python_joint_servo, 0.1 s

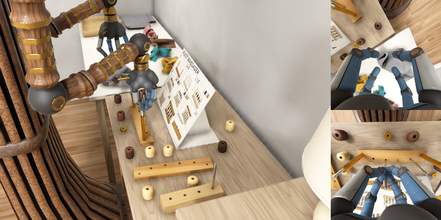R joints 6 -9 -43 107 -7 -99 -8, 373 43 124, 1 0 -100, 71 70 1, 2, tips 0 -11 178, 10 0 179, 0 11 179, -12 0 179. L joints -10 -27 32 131 15 -108 -3, 307 407 214, 0 0 -100, -98 -21 0, 59, tips 0 39 179, 39 0 179, 0 -39 179, -39 0 179. Torso joints 626. Base. Camera 176 -1028 836, 22 80 -56, 96 -27 -2
right.servo_j([0.100, -0.165, -0.759, 1.862, -0.115, -1.732, -0.144])
right.gripper.move(0.002)
right.move_thumb(0.000, -0.011, 0.178)
right.move_index(0.010, 0.000, 0.179)
right.move_middle(0.000, 0.011, 0.179)
right.move_ring(-0.012, 0.000, 0.179)
left.servo_j([-0.170, -0.464, 0.560, 2.294, 0.253, -1.885, -0.047])
left.gripper.move(0.059)
left.move_thumb(0.000, 0.039, 0.179)
left.move_index(0.039, 0.000, 0.179)
left.move_middle(0.000, -0.039, 0.179)
left.move_ring(-0.039, 0.000, 0.179)
torso.move(0.626)
base.move(0.000, 0.000, 0.000)

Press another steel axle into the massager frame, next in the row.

right.servo_j([0.096, -0.176, -0.754, 1.850, -0.128, -1.702, -0.147])
right.gripper.move(0.000)
right.move_thumb(-0.001, 0.000, 0.171)
right.move_index(-0.007, 0.000, 0.168)
right.move_middle(0.000, -0.007, 0.168)
right.move_ring(0.007, 0.000, 0.168)
left.move_thumb(0.000, 0.039, 0.180)
left.move_middle(0.000, -0.039, 0.178)
left.move_ring(-0.039, 0.000, 0.178)
